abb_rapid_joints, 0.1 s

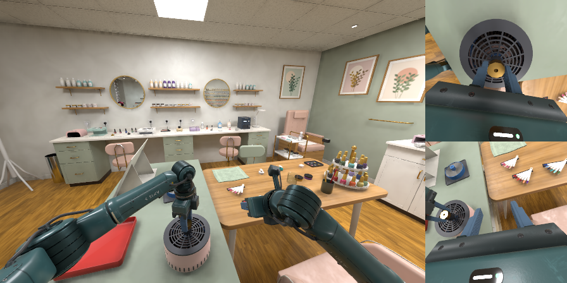R joints 44 32 -36 128 -153 96 41, 508 -142 227, 76 14 -63, 18 -98 0, 60. L joints 72 18 -66 76 -111 103 130, 536 86 124, 0 0 -100, 98 -20 0, 34. Torso joints 380. Base. Head -1 16. Camera 122 -2 555, 96 -1 -28, -2 -100 0
T_ROB_R: MoveAbsJ [43.6,31.9,-35.6,127.7,-153.1,95.6,41.2], vmax, fine, tool0;
T_ROB_R: g_MoveTo 60.4;
T_ROB_L: MoveAbsJ [72.3,17.7,-65.7,75.6,-111.4,103.0,130.0], vmax, fine, tool0;
T_ROB_L: g_MoveTo 33.8;
Set_torso [379.9];
Set_base [0.0,0.0,0.0];
Set_head [-0.9,16.4];

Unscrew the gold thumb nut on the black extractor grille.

T_ROB_L: MoveAbsJ [70.9,17.5,-63.6,75.9,-113.1,103.8,153.1], vmax, fine, tool0;
T_ROB_L: g_MoveTo 0.0;
Set_base [-0.1,0.0,0.0];
